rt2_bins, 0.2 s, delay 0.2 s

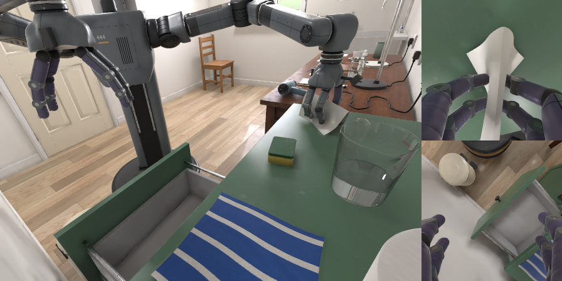R 677 39 1008, 0 0 -100, 0 100 0, 151, tips 22 -87 176, 22 87 176, -22 87 176, -22 -87 176. L 582 709 829, 0 0 -100, 45 -89 0, 14, tips 22 21 173, 22 -13 171, -22 -12 171, -22 11 171. Camera 1178 256 1160, -85 10 -52, 16 98 -8

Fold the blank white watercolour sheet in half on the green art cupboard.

0 128 128 128 128 128 128 0 128 128 128 128 128 128 128 128 128 128 128 128 127 128 129 128 128 128 255 128 125 128 128 129 128 128 130 127 128 126 127
